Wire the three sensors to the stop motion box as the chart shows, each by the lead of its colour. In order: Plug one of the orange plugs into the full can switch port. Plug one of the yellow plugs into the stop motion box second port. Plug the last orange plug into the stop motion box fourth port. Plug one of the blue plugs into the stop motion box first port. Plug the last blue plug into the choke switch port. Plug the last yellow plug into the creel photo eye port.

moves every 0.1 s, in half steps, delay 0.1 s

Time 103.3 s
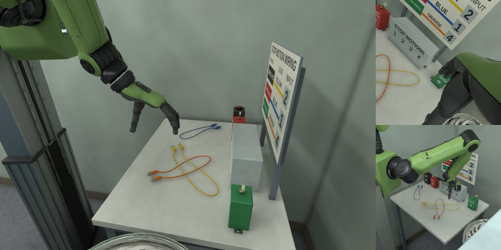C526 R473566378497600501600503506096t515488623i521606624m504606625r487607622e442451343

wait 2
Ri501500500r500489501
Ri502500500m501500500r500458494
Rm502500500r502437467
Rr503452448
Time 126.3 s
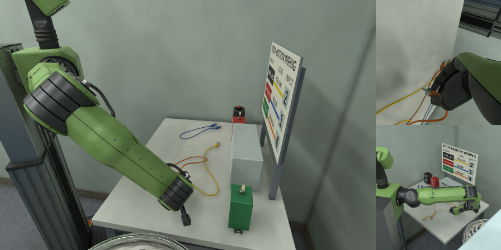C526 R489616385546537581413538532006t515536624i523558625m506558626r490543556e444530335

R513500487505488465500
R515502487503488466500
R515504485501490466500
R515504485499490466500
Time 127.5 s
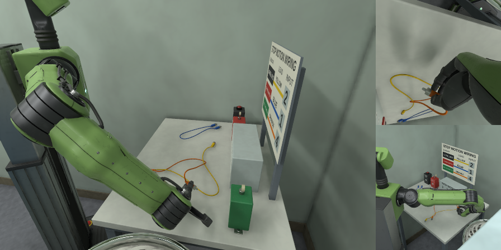C526 R498615375540507591458590511006t515536624i523558625m506558626r490543556e439533332

R522506480487490467500
R524508478485492467500
R524508476483492467500
R524508476481492470500
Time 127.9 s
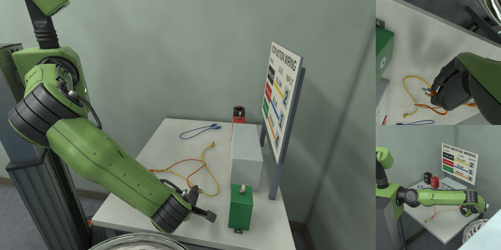C526 R502616370535508593481598498006t515536624i523558625m506558626r490543556e439534332

R526510476479492472500
R524512478480494478500
R520512480480496482500
R519510484483496486500
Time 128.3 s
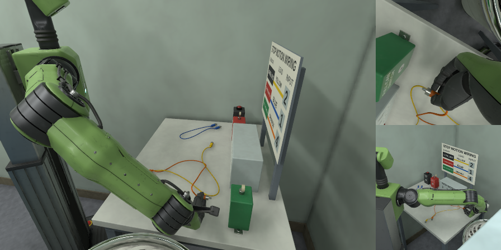C526 R507619365533516593498599484006t515536624i523558625m506558626r490543556e440533332

R515506487485498489500
R509504493491500495500
R502502498
R500502500
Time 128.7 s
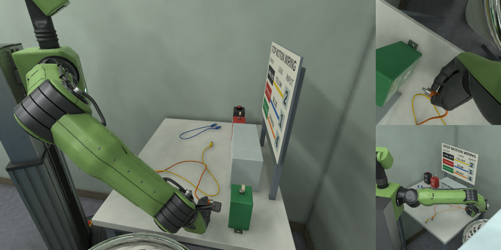C526 R509620363533521592504597477006t515536624i523558625m506558626r490543556e441532333

hold
hold
hold
hold
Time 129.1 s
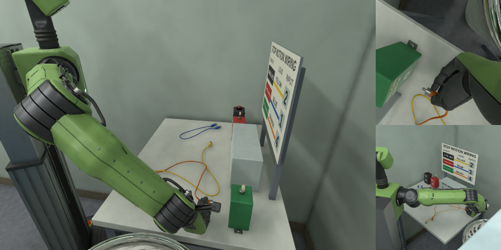C526 R509621363533521592503597477006t515536624i523558625m506558626r490543556e441532333

hold
hold
hold
hold
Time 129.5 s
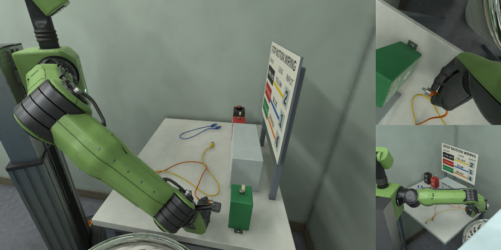C526 R509620363533521592503597477006t515536624i523558625m506558626r490543556e441532333

hold
Rt503520492
hold
hold
